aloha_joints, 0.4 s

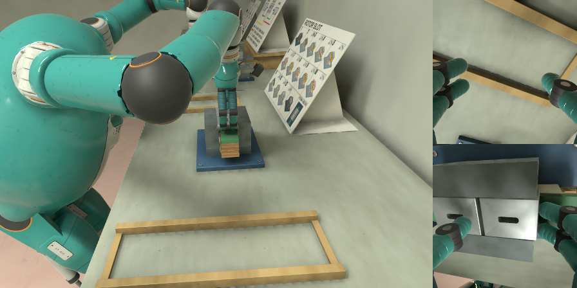R joints 93 77 -48 122 -76 87 -15, 431 -170 108, 3 24 -97, -11 -96 -24, 65, tips 0 -42 145, 12 41 146, -12 41 147. L joints 117 85 -78 124 -73 88 79, 413 228 112, 0 0 -100, 97 24 0, 72, tips 0 46 145, 12 -44 147, -12 -44 147. Torso joints 402. Base. Camera 305 -941 401, 11 90 -43, 99 -15 -5
[2.051, 1.480, -1.355, 2.167, -1.272, 1.540, 1.381, 0.57, 0.000, 0.046, 0.145, 0.012, -0.044, 0.147, -0.012, -0.044, 0.147, 1.619, 1.349, -0.842, 2.124, -1.327, 1.524, -0.267, 0.52, 0.000, -0.042, 0.145, 0.012, 0.041, 0.146, -0.012, 0.041, 0.147, 0.402, 0.000, 0.000, 0.000]

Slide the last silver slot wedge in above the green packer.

[2.050, 1.480, -1.355, 2.167, -1.272, 1.540, 1.380, 0.58, 0.000, 0.045, 0.145, 0.012, -0.044, 0.147, -0.012, -0.044, 0.147, 1.624, 1.337, -0.845, 2.122, -1.332, 1.526, -0.258, 0.52, 0.000, -0.042, 0.145, 0.012, 0.041, 0.146, -0.012, 0.041, 0.147, 0.402, 0.000, 0.000, 0.000]
